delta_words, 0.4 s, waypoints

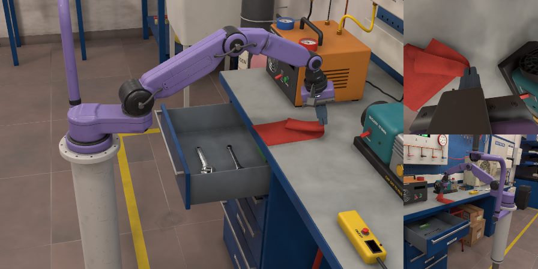R 389 834 1450, 30 95 9, 95 -28 -17, 2. Camera 1136, 1 53 85, 100 -1 0

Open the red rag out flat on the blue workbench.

R right 32 down 36 away 5 tipaway 4 cw 9 tipright 2 close 2
